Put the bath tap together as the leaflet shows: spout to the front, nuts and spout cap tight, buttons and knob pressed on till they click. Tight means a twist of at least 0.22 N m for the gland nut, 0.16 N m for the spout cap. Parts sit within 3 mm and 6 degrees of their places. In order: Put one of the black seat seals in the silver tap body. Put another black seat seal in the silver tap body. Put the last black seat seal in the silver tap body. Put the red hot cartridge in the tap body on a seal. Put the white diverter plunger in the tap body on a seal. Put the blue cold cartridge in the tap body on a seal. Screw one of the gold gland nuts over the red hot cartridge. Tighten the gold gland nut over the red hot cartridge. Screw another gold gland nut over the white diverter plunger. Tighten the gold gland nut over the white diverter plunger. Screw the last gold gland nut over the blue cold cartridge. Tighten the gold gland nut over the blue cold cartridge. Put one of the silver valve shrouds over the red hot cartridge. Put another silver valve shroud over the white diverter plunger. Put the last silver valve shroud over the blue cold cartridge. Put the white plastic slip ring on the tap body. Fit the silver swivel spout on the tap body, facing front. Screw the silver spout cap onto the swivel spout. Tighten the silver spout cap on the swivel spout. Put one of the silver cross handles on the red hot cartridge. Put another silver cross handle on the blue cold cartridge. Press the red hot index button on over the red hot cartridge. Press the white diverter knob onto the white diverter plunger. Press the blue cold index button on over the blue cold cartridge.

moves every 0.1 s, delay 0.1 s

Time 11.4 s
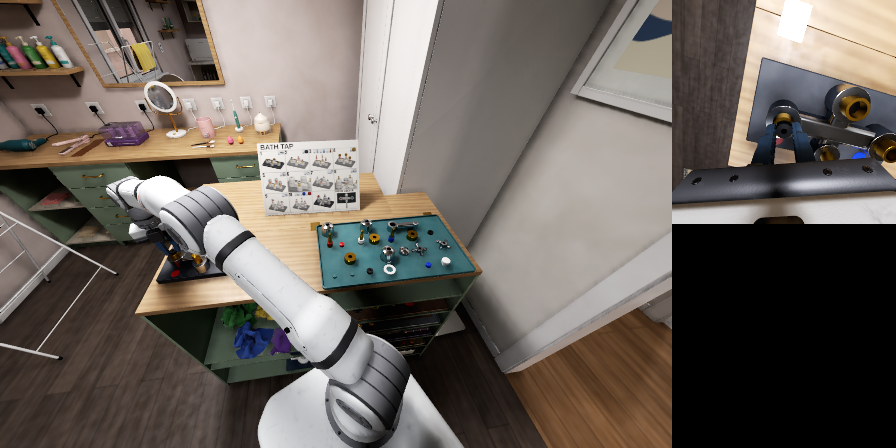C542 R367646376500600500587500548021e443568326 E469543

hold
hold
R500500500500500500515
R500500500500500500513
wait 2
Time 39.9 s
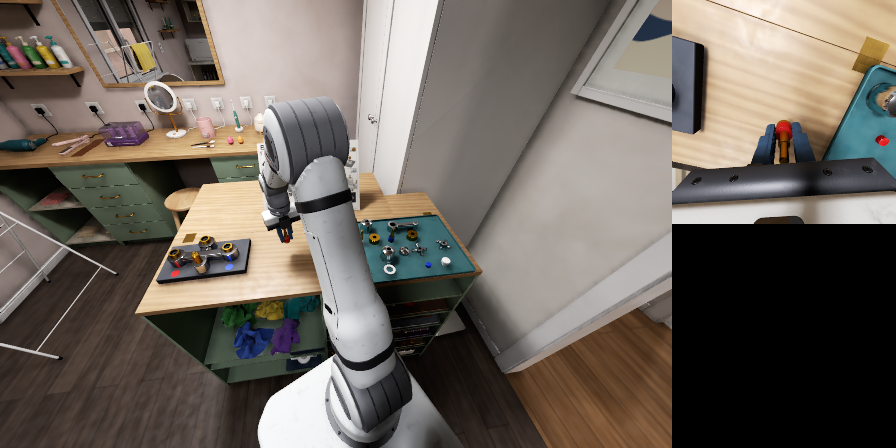C542 R452647391500600500587500548020e488533325 E469543

R448490491500500500500
R448490491
R448490491
R447490491
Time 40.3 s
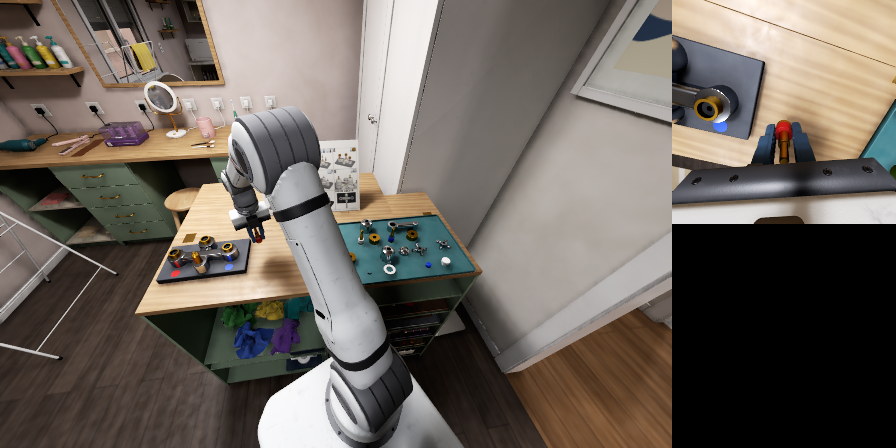C542 R429642387501600500587499548020e478537324 E469543

R447490491
R448490490
R448490490
R448489491
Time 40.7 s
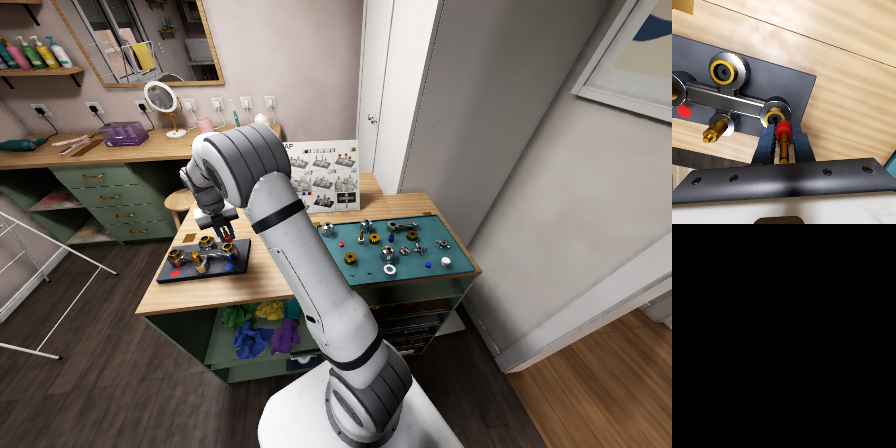C542 R406638383501600500587500548020e467543324 E469543

R447490492
R447490491
R449491491
R453494491
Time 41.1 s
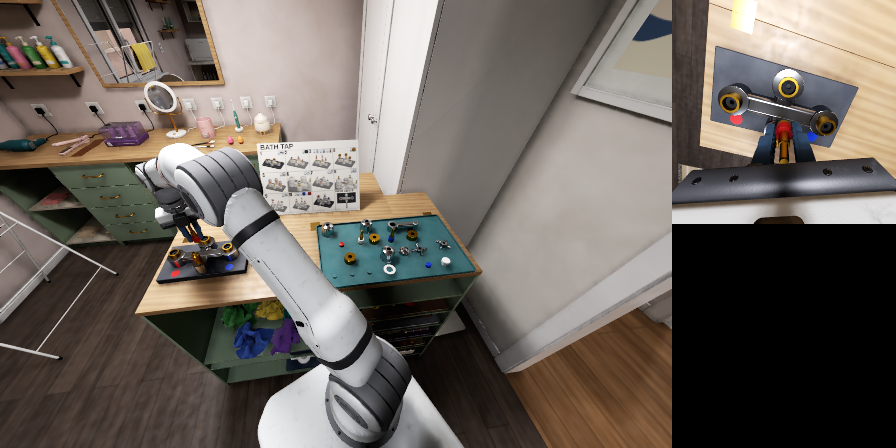C542 R383633379501600500587500548020e454554325 E469543

R458499492
R471509495
R484517497
R494516500
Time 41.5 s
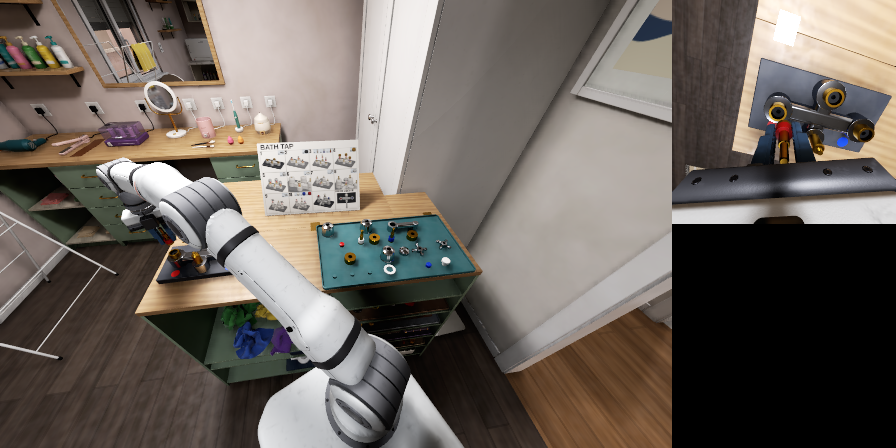C542 R368635376501600500587500549020e445565326 E469543

R498511500
hold
hold
hold
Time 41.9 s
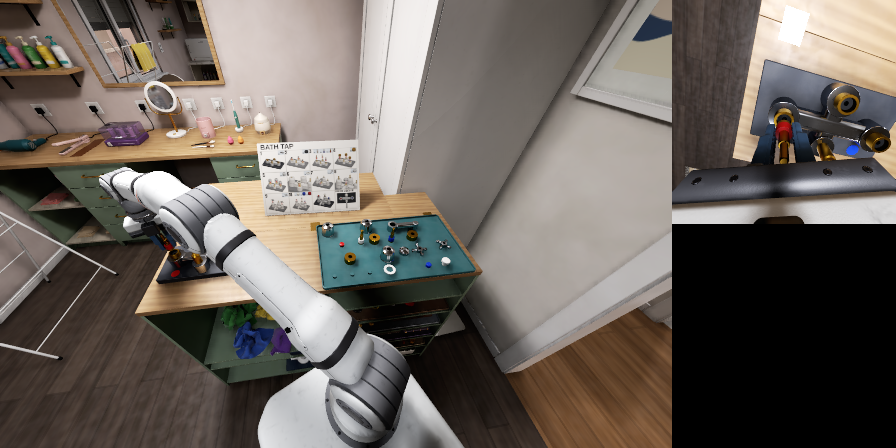C542 R367639376500600500587500548020e444567326 E469543

R501500500
R500501500
R500506500
R500512500
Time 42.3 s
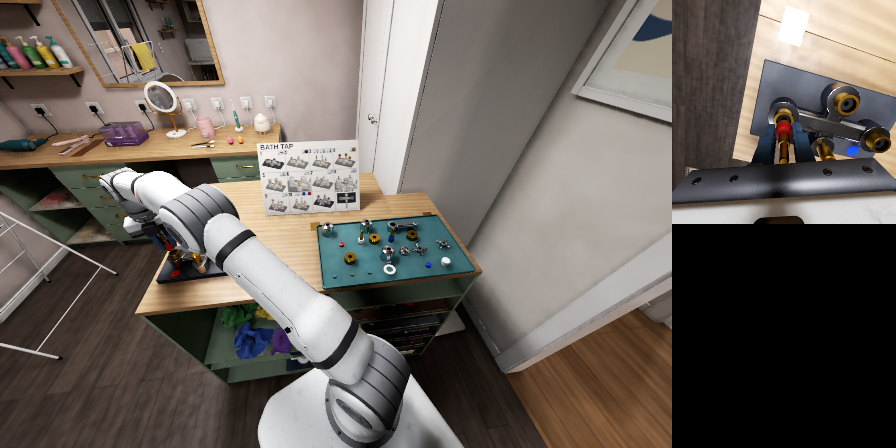C542 R366640376500600500587500548020e444567326 E469543

R500513500
R500509500
R501505499
hold
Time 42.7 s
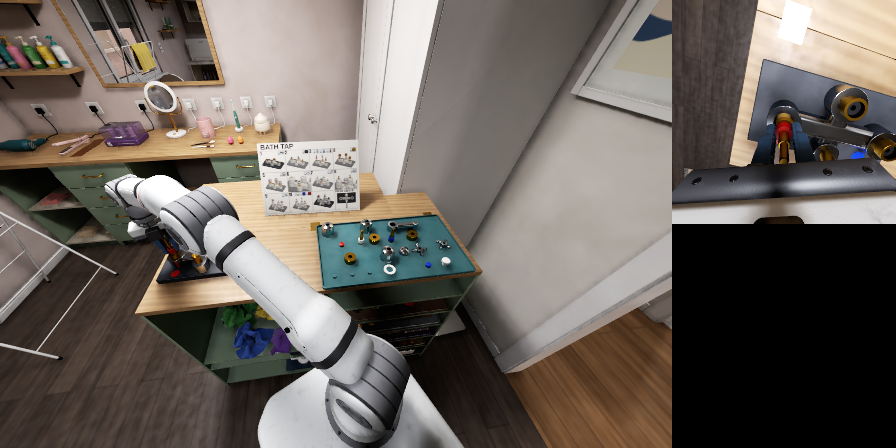C542 R367645376500600500587500548020e443568326 E469543

hold
hold
R500501500
R500503500
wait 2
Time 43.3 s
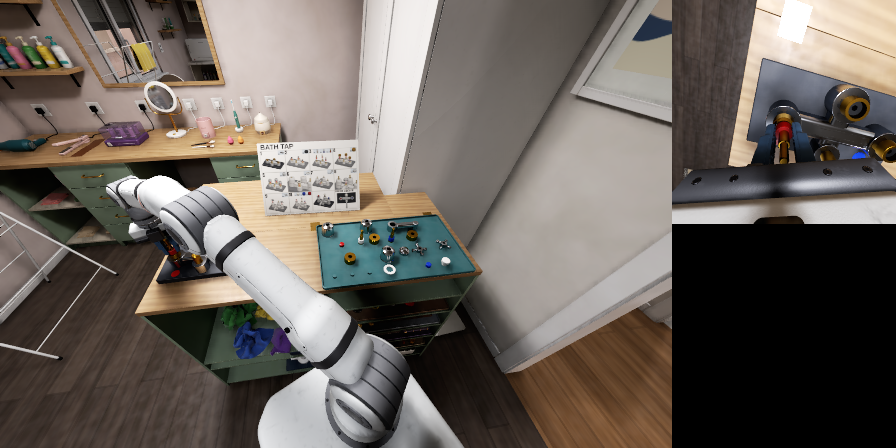C542 R367646376500600500587500548020e443568326 E469543

hold
R500500500500500500514
hold
hold
hold
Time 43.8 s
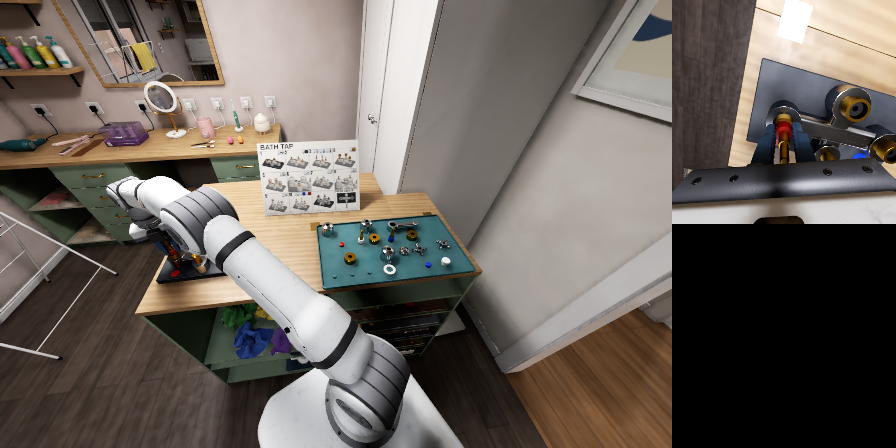C542 R367646376500600500587500549026e443568326 E469543

hold
hold
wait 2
R500484500
R500468500
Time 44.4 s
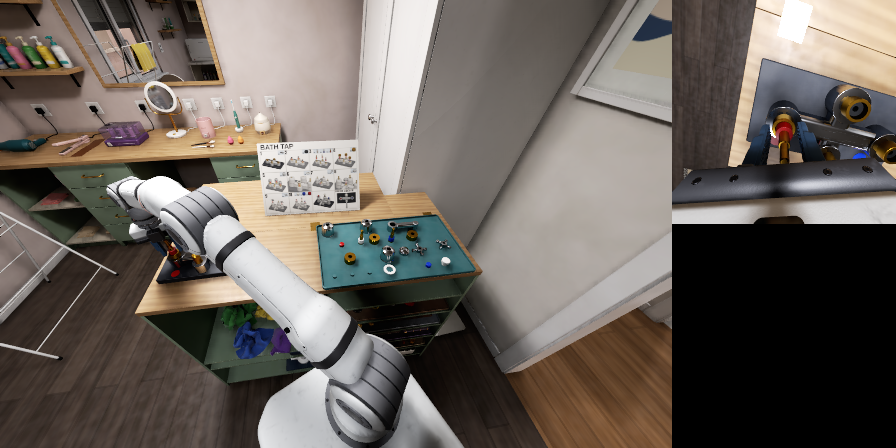C542 R367643376500600500587500549034e443567326 E469543

R504455500
R511452502500499500505
R528463505500498500500
R544479507500497500500
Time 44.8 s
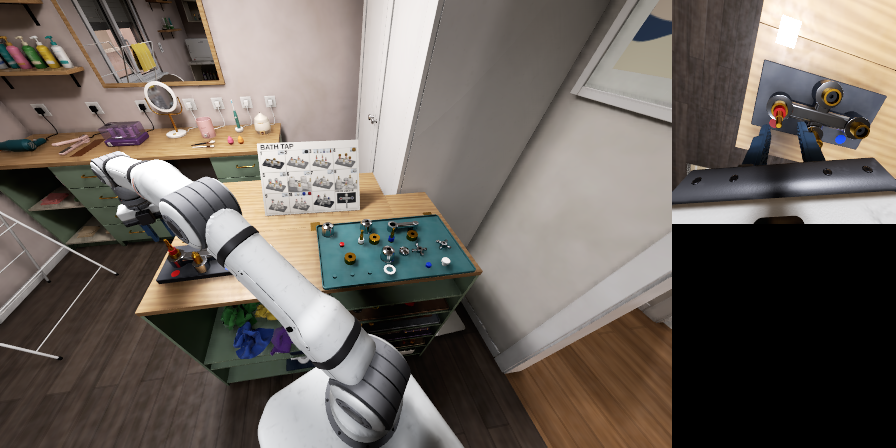C542 R372625377500600500587500550034e449559325 E469543

R552494508500496500500
R554503509500496500497
R555506509500495499500
R555506509500495499500
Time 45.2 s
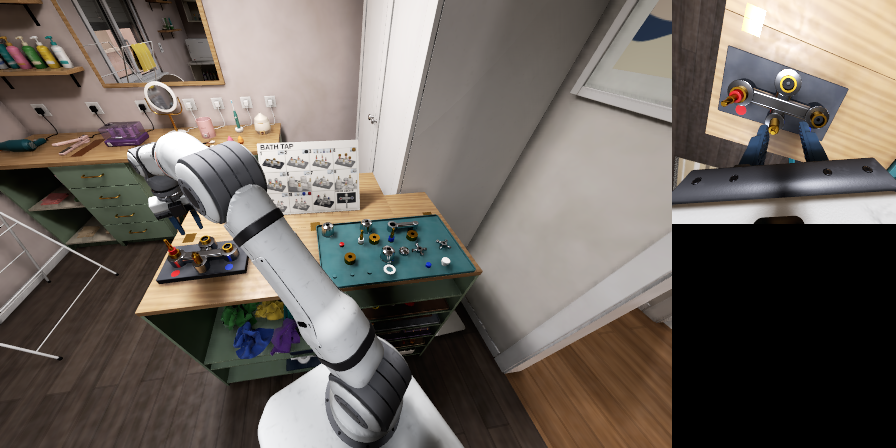C542 R396625381500600500583500555037e465543322 E469543

R554506508500496500500
R554506508500496500500
R555506509500496499500
R554506509500496499500
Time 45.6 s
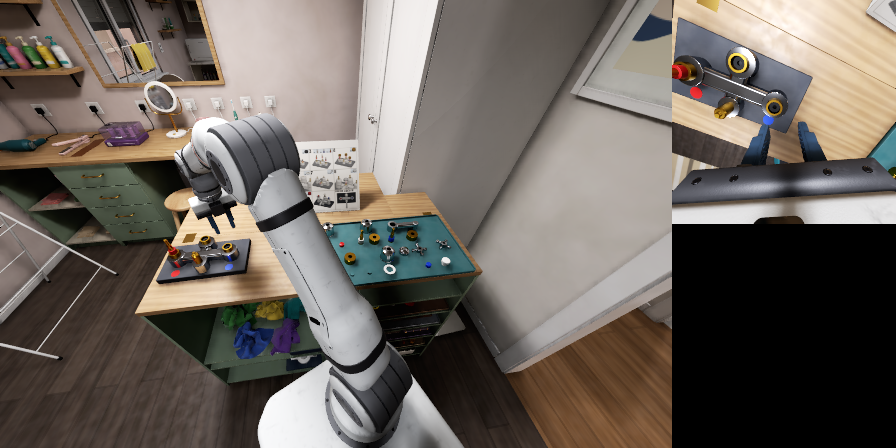C542 R419628385499600501580500560036e478535321 E469543

R554506509499495499500
R554506508499495500500
R554506509500496500500
R554506509500496499500
